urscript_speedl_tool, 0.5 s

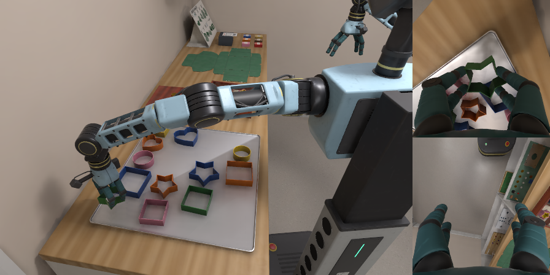R 619 428 1144, 0 100 0, -100 0 -8, 112, tips 19 -66 131, 19 66 131, -19 66 131, -19 -66 131. L -300 647 521, 0 100 0, -70 0 72, 46, tips 19 31 131, 19 -31 131, -19 -32 131, -19 31 131. Base. Camera 1589, 0 63 78, 100 0 0

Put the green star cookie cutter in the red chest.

speedl(in_tool([0.000, 0.000, 0.000, 0.00, 0.00, 0.00]), a=5) # right
rq_move(0) # right
set_thumb([0.000, 0.000, 0.000]) # right
set_index([0.000, 0.000, 0.000]) # right
set_middle([0.000, 0.000, 0.000]) # right
set_ring([0.000, 0.000, 0.000]) # right
speedl(in_tool([0.001, 0.001, -0.004, 0.00, 0.00, 0.00]), a=5) # left
rq_move(183) # left
set_thumb([0.000, 0.000, 0.000]) # left
set_index([0.000, 0.000, 0.000]) # left
set_middle([0.000, 0.000, 0.000]) # left
set_ring([0.000, 0.000, 0.000]) # left
set_base([0.001, 0.000, 0.000])
